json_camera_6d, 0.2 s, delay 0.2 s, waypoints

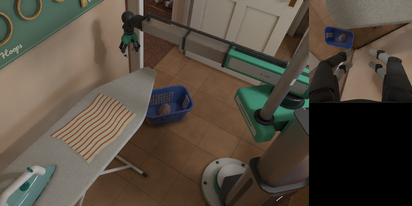R -151 -315 1617, -3 61 79, -87 37 -32, 42, tips 18 -29 147, 18 29 147, -18 29 147, -18 -29 147. Camera 2054, 3 -61 -79
{"arm": {"position": [-0.151, -0.315, 1.617], "rotation": [0.492, 0.698, -0.520, -0.870, 0.373, -0.322], "gripper": 0.042, "thumb": [0.018, -0.029, 0.147], "index": [0.018, 0.029, 0.147], "middle": [-0.018, 0.029, 0.147], "ring": [-0.018, -0.029, 0.147]}}

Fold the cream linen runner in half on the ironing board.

{"arm": {"position": [-0.175, -0.272, 1.582], "rotation": [0.473, 0.707, -0.526, -0.880, 0.357, -0.312], "gripper": 0.042, "thumb": [0.018, -0.029, 0.147], "index": [0.018, 0.029, 0.147], "middle": [-0.018, 0.029, 0.147], "ring": [-0.018, -0.029, 0.147]}}
